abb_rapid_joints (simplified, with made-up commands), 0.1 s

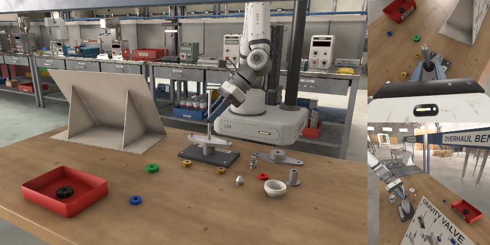R joints -24 10 140 -73 43 135, 456 17 141, 45 -51 -73, -75 -66 0, 29. Torso joints 505. Base. Camera 1275 421 420, -81 -50 -31, -52 85 -1
MoveAbsJ [-23.9,9.5,140.0,-73.2,42.9,134.6], v10, fine, tool0;
g_MoveTo 28.8;
Set_torso [505.0];
Set_base [0.0,0.0,0.0];

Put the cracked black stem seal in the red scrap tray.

MoveAbsJ [-24.0,8.7,139.7,-72.1,43.3,133.1], v50, fine, tool0;
g_MoveTo 26.2;
Set_base [0.2,0.0,0.0];
